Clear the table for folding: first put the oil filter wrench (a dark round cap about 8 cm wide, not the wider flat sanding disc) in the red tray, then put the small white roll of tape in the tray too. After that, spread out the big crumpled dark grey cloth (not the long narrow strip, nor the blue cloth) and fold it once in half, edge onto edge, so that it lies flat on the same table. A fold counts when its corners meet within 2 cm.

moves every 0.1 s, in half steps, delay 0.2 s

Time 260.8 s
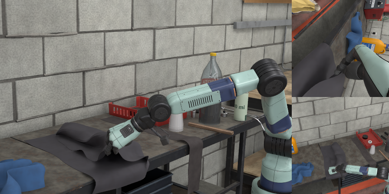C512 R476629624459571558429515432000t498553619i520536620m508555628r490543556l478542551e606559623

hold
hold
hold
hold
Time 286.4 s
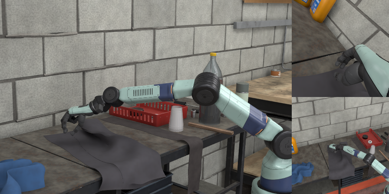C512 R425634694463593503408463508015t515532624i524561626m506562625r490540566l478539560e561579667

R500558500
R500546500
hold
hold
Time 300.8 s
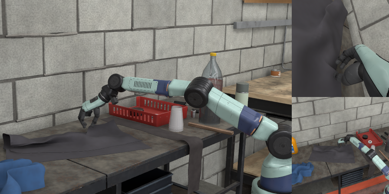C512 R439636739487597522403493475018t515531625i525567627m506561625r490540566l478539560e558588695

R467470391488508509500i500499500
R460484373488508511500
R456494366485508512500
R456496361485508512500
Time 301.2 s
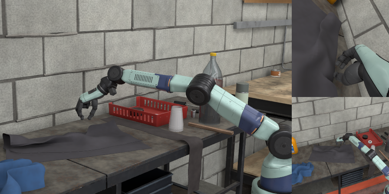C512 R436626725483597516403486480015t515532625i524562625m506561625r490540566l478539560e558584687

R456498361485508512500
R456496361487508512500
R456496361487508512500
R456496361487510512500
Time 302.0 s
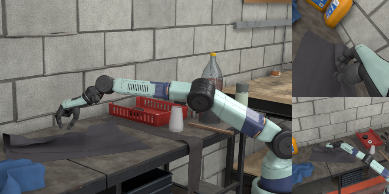C512 R422625683472596504404472492015t515532625i524562626m506561625r490540566l478539560e556586669

R473532438494504504500
R478542465
R480552478498500499500
R482560490499500497500
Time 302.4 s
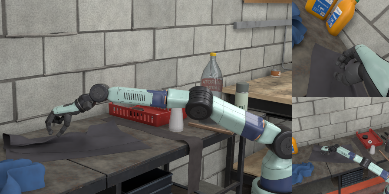C512 R416627667467594500406467497015t515532625i524562626m506561625r490540566l478539560e554593662

R482564496
R485564499
R485560499
R490552499
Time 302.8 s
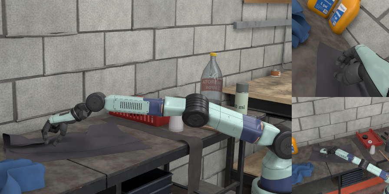C512 R412637664468595499405468498015t515532625i524562626m506561625r490540566l478539560e550602663

R494542500
R498528499
R500514500501500498500
hold
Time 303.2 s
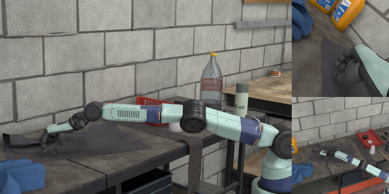C512 R411645664468595499405468498015t515532625i524562626m506561625r490540566l478539560e549606663

Rt500499500
hold
hold
R521502505500498500500t500498500e518454472
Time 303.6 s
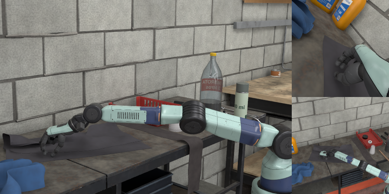C512 R411646664469595500405469497014t515533624i524562626m506561625r490540566l478539560e549606664

R544502507500496500500
R565502508500494500500t499497500
R574502507t499496500
R575502503500494500500t499496501
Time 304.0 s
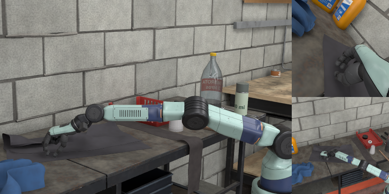C512 R416646665469595499405469496013t515534624i524562626m506561625r490540566l478539560e553597659

R575502499500494500500t499495501
R573502492500492500500
R571504485501490498500t500495501
R569504478501488498500
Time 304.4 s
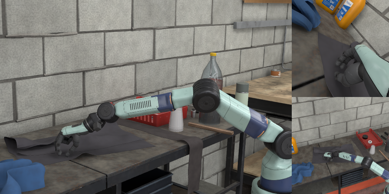C512 R426646665468595498405468493014t515533624i524562626m506561625r490540566l478539560e559584659

R567504473501488498500
R568504469498488499500t500494502
R567504466498488499500
R566504464498488499500t501493502e539454527
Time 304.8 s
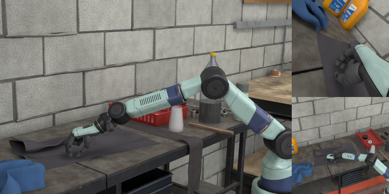C512 R437646662469595496406469488013t514533623i524562626m506561625r490540566l478539560e567572662

R566504464501488498500e537458526
R566504464501486498500t502492502e535462532
R565504466501484498500e534464542
R565506466500484500500
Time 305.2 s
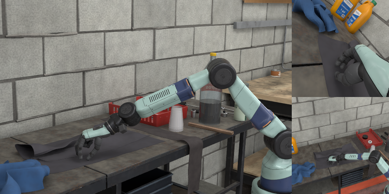C512 R448646656469595494407468482013t514534624i524562626m506561625r490540566l478539560e573564667

R563506465498484499500t502492501
R561506464498484499500t503492501
R556504469499486497500
R540504478501490498500t503492502
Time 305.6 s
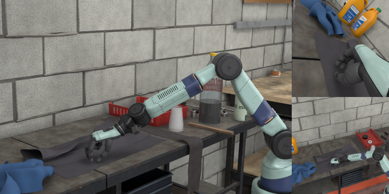C512 R459646650469595492409468473014t514533624i524562626m506561625r490540566l478539560e579558674

hold
hold
R500506500
R497506501498500499500
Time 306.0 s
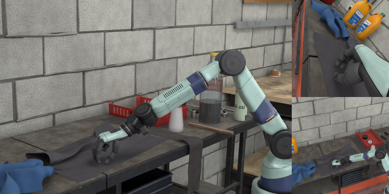C512 R465646647471595490410469468015t515531624i524562626m506561625r490540566l478539560e583555679

R497506501
hold
hold
hold
R487506512500504500500
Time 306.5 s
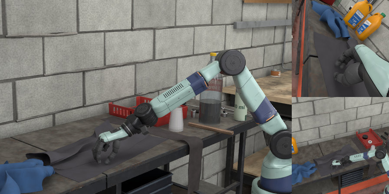C512 R465646647471595490410469468016t515531625i524562626m506561625r490540566l478539560e583555679

R477506524500508500500
R467506533500512500500
R461508537500514500500t499495501
R461508537500514500500t497496501
R461508539500514500500t496496501
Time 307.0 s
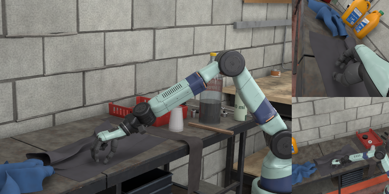C512 R462646650470595491409469472017t519530625i524562626m506561625r490540566l478539560e582556677

R461508539500514500500t495496501
R463508538499512502500t494496500
R471508528t493496500
hold
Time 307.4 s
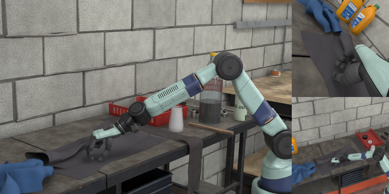C512 R457646655470595493407469478016t518531625i524562626m506561625r490540566l478539560e580557673

R490506509500504500500t495495501
Rt496496501
hold
hold
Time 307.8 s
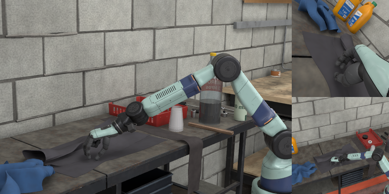C512 R454646657470595493407469481015t515532624i524562626m506561625r490540566l478539560e578559673

hold
R497480501500506506500t497488500i500507500m500507500
R499456497500512513500t497475499i500517500m500518500
R497436490498518518500t498473499
R492432487498522523500t502489500
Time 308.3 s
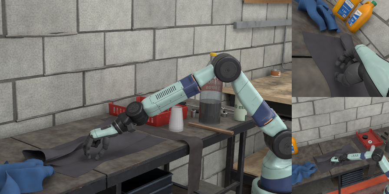C512 R454646657469595494407469482018t514530625i524563626m506563625r490540566l478539560e579559672

R481450483500526525500t503502500
R471468479501528528500t503507500e490506522
R463484474502530530500
R456490474503532533500
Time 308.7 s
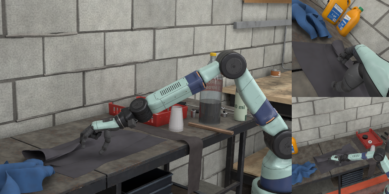C512 R453636656458591497409458492055t513509624i524579626m506579625r490540566l478539560e583555671

R455492471503532533500
R453496471503532533500
R453496471503532533500
R452498473505530534500
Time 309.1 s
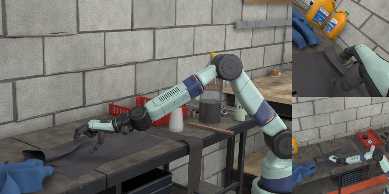C512 R446634652444583507418444506050t515514624i524579626m506579625r490540566l478539560e578559672

R455504478505526529500
R457510485503522522500
R460520494501514515500
R460526501
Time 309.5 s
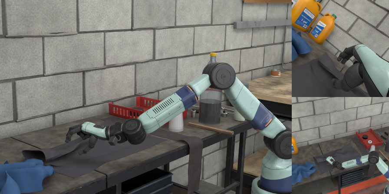C512 R438633648433571519431430518050t515514624i524579626m506579625r490540566l478539560e570567665

R460532505
R462532506
R473526505
hold
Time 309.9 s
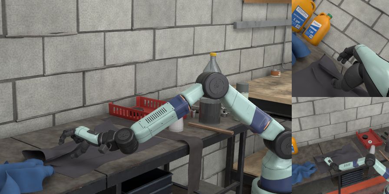C512 R431636648429567523437426522050t515514624i524579626m506579625r490540566l478539560e564575662

hold
hold
hold
R502502482502508501500t500505500i500495500m500495500
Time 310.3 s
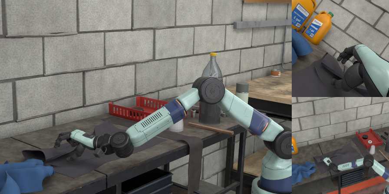C512 R428639649429567523437425521050t515514624i524579626m506579625r490540566l478539560e562579661

R506504464503516503500
R508506448504522506500i500494500m500495500
R508506448504522506500t500504500i500496500m500496500
R502508452502518505500m500497500
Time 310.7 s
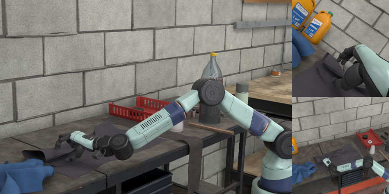C512 R428640645430565528439424525041t515518624i524574626m506575625r490540566l478539560e561582657

R498510459503514503500t500499500m500499500
R490512469t500507499i499495499m500496499r500500499l500500499
R483512475t500502500i500499500m500499500r499500500l501500500
R479512480t500507499i500497499m500496499r500500499l501500499
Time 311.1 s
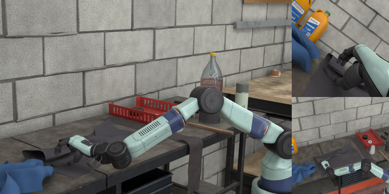C512 R428641638431563536443423528035t515521624i524571625m506571625r490540566l478539559e559588651

R479512480t500499500i500502500m500501500r500500501l500500501
R486508486i500502500
R492504493499500502500t500497501
hold
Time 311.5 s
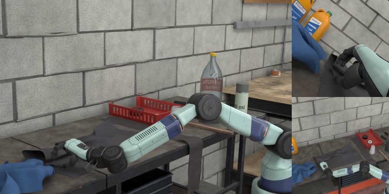C512 R426643635432563536444423529030t515525623i523569625m506570625r490540566l479539559e557592649

hold
hold
R489502500t500504500i500496500m500497500
R480504502t501510498i500496499m500496499r500500499l501500499
R473506503t500503500i500497500m500497500r500501500l501500500
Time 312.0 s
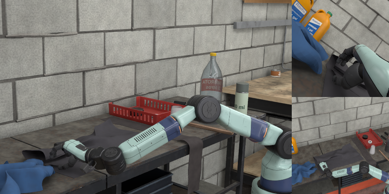C512 R425643635431563536444422529034t515522624i524571625m506571625r490540566l478539560e556594649

R472506507t501511497i499495499m500495499r500501499l500500499
R476504508t499498501i500500501m500500501r499500500l500499500
R480504510t500508498i500497499m500496499r500500499l500500499
R484502509t499494502i501502501m500502501r500500501l500500501
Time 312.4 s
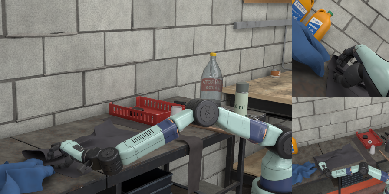C512 R421643635431563536444422529022t516529623i523566625m506566624r490540566l479539560e555598649

R485500512
R489502513
R491500514
R491500514t500499500l500500499
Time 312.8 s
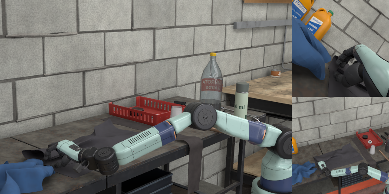C512 R418644637431563536444422529023t515529624i524567625m506566625r490540566l479539560e553601649

R493500513
R494500511
Rt500499500
hold
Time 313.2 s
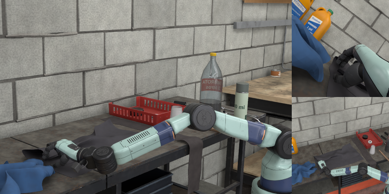C512 R417644639431563536444422529025t515527625i524567626m506567625r490540567l478539559e553602650

hold
Rt499499500
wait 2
R499496502
R497494503
R496492505
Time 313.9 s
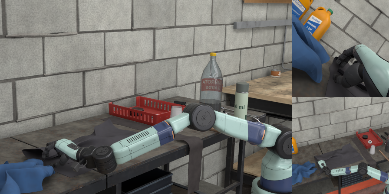C512 R417644639431563536444422529026t515526624i524567626m506567625r490540567l478539559e553602650

R495492507
R495492507
R495492507
R495496509
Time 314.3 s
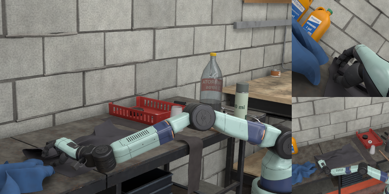C512 R416643640431563536444422529026t515526624i524567626m506567625r490540567l478539559e553602651

R494500511t499500499
R494502511
R495504509
Rt499500500
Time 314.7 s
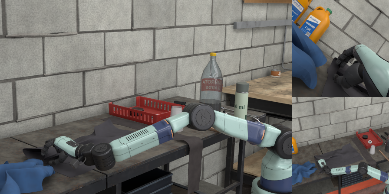C512 R415642642431563536444422529026t515526624i524567626m506567625r490540567l478539559e552602651

R499502504
hold
Rt499501501
hold
hold
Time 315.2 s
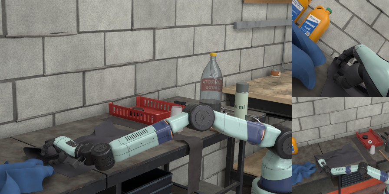C512 R415642643431563536444422529026t514526624i524567626m506567625r490540567l478539559e552603652

R508496496
R513494492t500499500
R524494487
R527496484t501500500
R532502482t501500500
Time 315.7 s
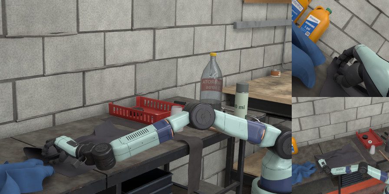C512 R416642642431563536444422529026t514526625i524567626m506567625r490540567l478539559e553601652

R535502480
R536504481
R536506483
R525504490
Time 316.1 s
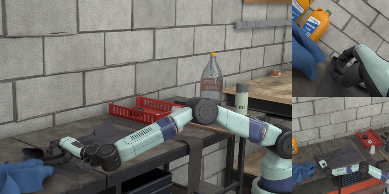C512 R421642639431563536444422529026t515526625i524567626m506567625r490540567l478539559e555597651

hold
hold
hold
R501500498
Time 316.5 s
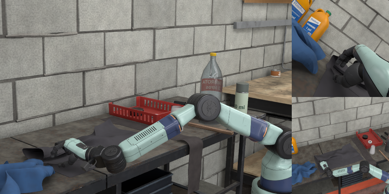C512 R425643637431563536444422529026t515526625i524567626m506567625r490540567l478539559e557593650

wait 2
R500494519498494495500t500495500i500505500m500505500
R501488539495486490500t500488500i500512500m500512500
R501480558495480485500
R502480560493478485500
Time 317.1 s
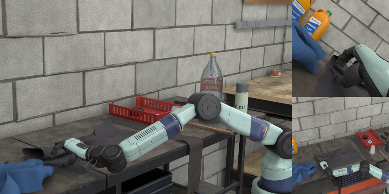C512 R425642638431564535443423528031t515524625i524570626m506570625r490540567l478539559e557592650

R499484557495482485500
R495490551496484488500
R489498543496490492500
R484504534
